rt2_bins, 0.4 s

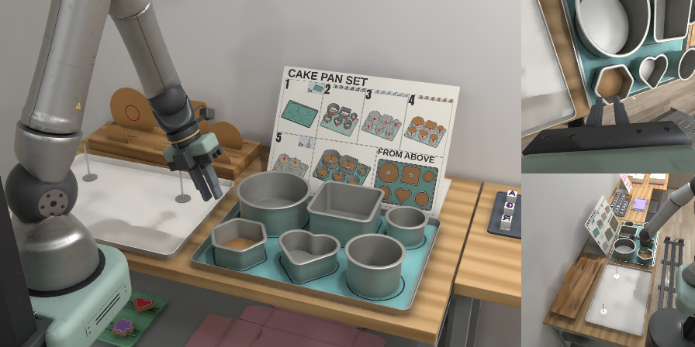R 360 -152 977, -3 -39 -92, -8 -92 39, 18. Base. Camera -776 -733 1736, 81 33 -49, 36 -93 -3

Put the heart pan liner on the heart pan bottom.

0 159 144 137 139 124 82 213 128 128 128
